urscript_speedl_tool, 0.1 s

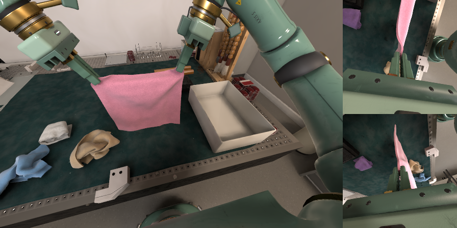R 27 174 338, -37 92 -9, 5 -8 -100, 4. L -210 177 277, 37 92 10, 26 0 -97, 4. Base. Camera 1291, 0 76 65, 100 0 0

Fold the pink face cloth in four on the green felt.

speedl(in_tool([-0.007, -0.003, -0.006, -0.03, 0.00, -0.31]), a=5) # right
rq_move(241) # right
speedl(in_tool([0.006, 0.008, -0.023, -0.01, 0.05, -0.01]), a=5) # left
rq_move(247) # left
set_base([0.000, 0.000, 0.00])
